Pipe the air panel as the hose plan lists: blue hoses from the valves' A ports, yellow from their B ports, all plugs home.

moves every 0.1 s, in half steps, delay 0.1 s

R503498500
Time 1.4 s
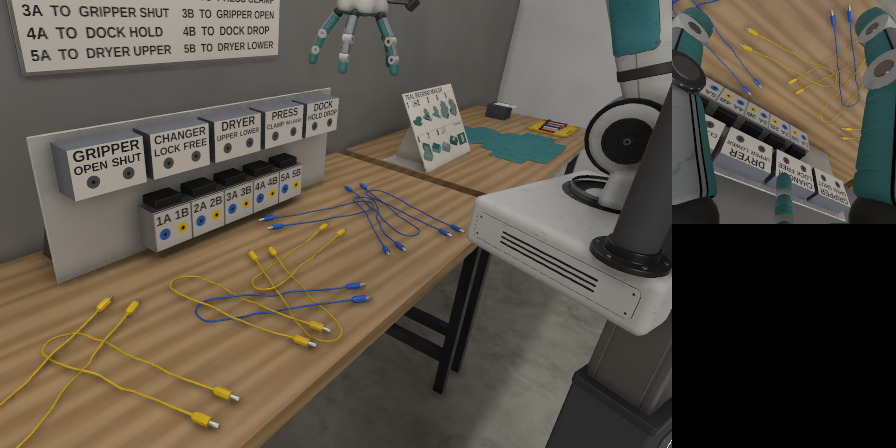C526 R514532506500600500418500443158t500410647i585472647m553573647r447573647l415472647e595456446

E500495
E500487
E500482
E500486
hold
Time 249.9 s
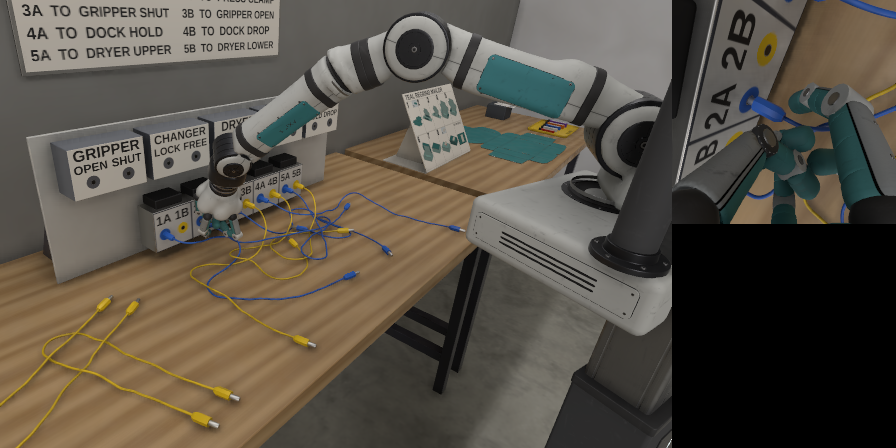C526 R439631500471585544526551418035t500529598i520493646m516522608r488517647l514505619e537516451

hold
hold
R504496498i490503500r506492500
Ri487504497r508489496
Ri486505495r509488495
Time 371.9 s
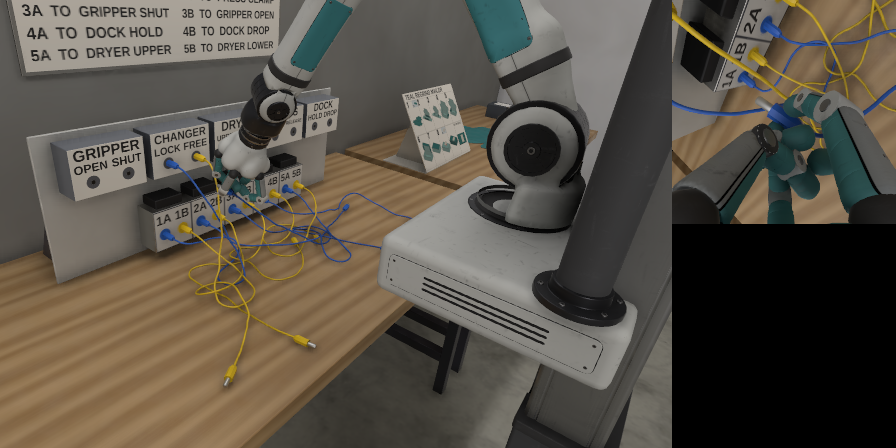C526 R450597477460587530538545419027t500528599i514494647m516522608r492502642l515504619e532464428

R454472443497504502500
R453470445497504502500
R453470445497504502500
R450472448495506503500
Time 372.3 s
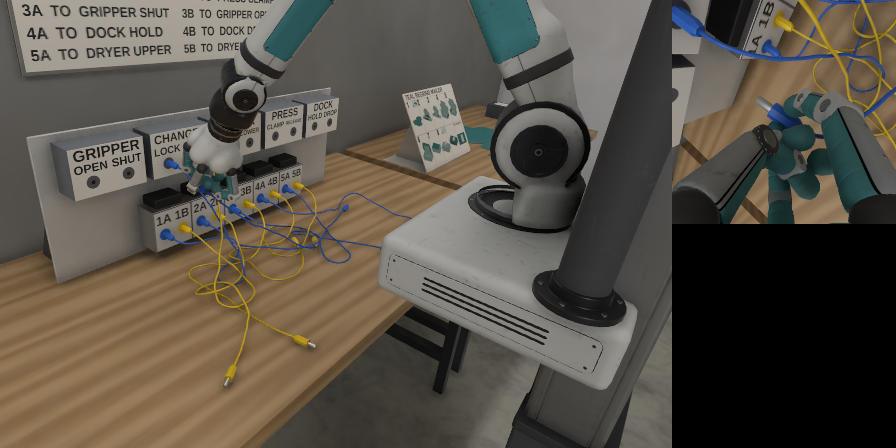C526 R438591464460587530534544417027t500529599i514494647m516522608r492501642l515504619e531463422

R442476462493508504500
R433482482494512506500
R431492509494514506500
R433500529494514506500
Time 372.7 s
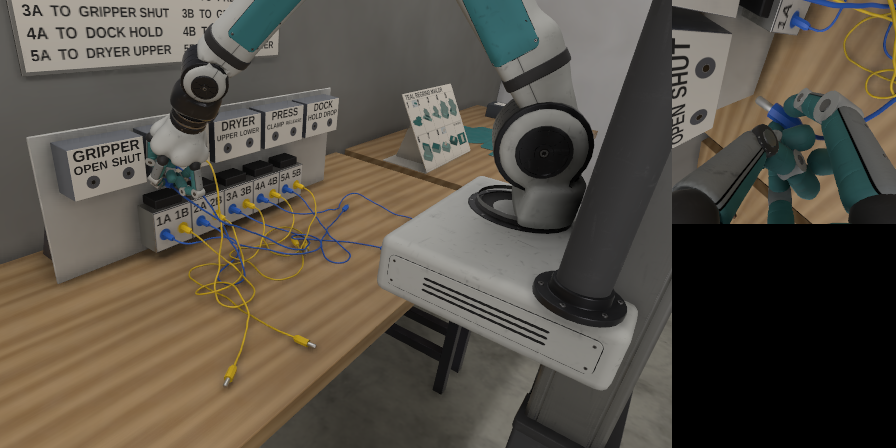C526 R424588460460587529525541412027t500529599i514494647m516522608r492501642l515504619e524467421

R446502535
R460502531499504503500
R481500519
R497498507
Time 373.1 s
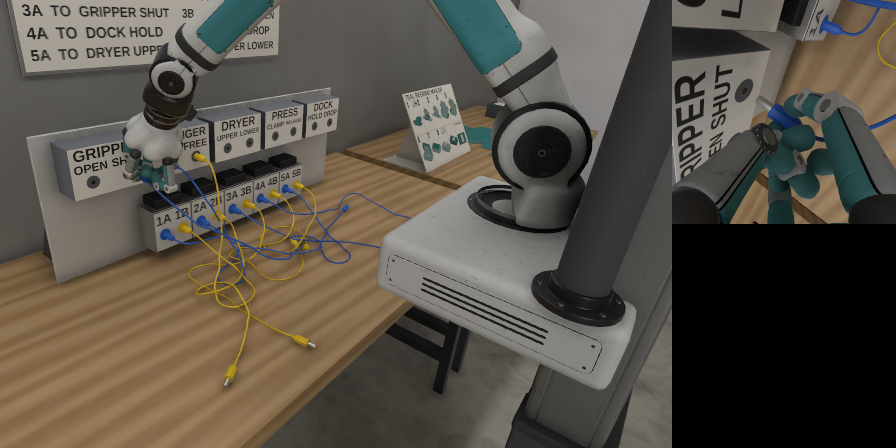C526 R414589466460587530520540411027t500529599i514494647m516522608r492501642l515504619e518473424

hold
hold
hold
hold
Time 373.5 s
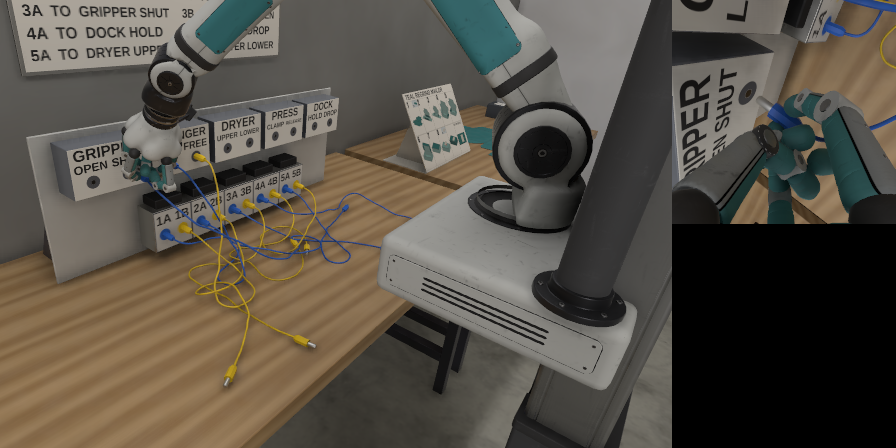C526 R414588466460586530520540411027t500529599i514494647m516522608r492501642l515504619e518473424

R504498502
hold
R505498501
hold
